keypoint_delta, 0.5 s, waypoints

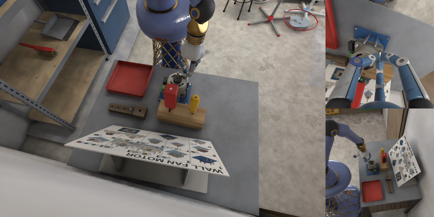R 78 567 439, -8 99 -12, 89 2 -45, 5, tips 0 -10 147, 9 5 147, -10 6 147. Base. Camera 688, -4 90 43, 100 5 0

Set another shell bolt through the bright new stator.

R501503497501500503491500508t500502499i495498498m505497497 B500500500
